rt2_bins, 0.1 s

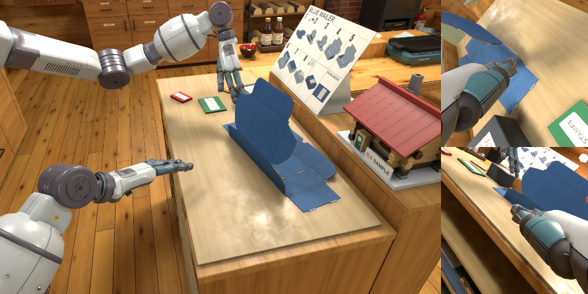R 517 -142 807, 25 14 -96, 84 46 29, 35, tips 72 128 92, 38 177 120, 6 190 126. L 868 305 891, 20 18 -96, 3 98 18, 35, tips 72 -128 92, 37 -177 119, 6 -190 126. Base. Camera 538 -760 1388, 21 79 -57, 96 -26 -1

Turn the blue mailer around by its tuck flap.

0 128 128 128 128 128 128 179 128 128 128 128 128 128 128 128 128 128 128 128 128 128 128 152 137 150 142 126 137 137 128 137 136 128 128 128
